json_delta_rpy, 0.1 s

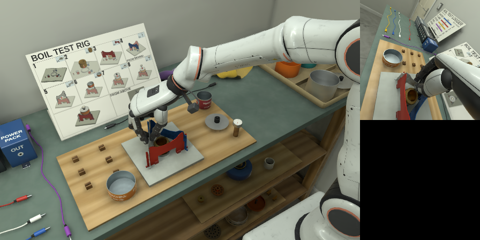R 558 272 946, 4 4 -100, 48 88 6, 0, tips 21 56 176, 33 74 178, 9 75 177, -15 61 79, -31 60 72. Base. Camera -64 503 1629, 64 -35 -68, -49 -87 0

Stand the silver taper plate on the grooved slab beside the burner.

{"arm": {"thumb": {"thumb_x": -1.0, "thumb_y": -7.0, "thumb_z": 2.0}, "index": {"index_x": 1.0, "index_y": 4.0, "index_z": 1.0}, "middle": {"middle_x": 0.0, "middle_y": 3.0, "middle_z": 1.0}}}
